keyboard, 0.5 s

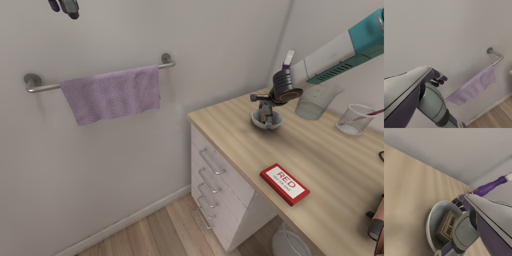R 298 396 543, 11 99 -3, 17 1 99, 93, tips 15 -33 108, 22 118 109, 4 119 113, -13 116 113, -29 111 91. L -217 17 364, 0 100 0, 50 0 -86, 93, tips 15 10 122, 21 -103 119, 4 -105 123, -13 -106 119, -28 -102 98. Camera 1204, 0 63 77, 100 0 0

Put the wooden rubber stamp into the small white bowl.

R> f3 s4 thumb 0 2 1 index 0 1 1 ring 0 -2 2 little 0 -2 1 L> w1
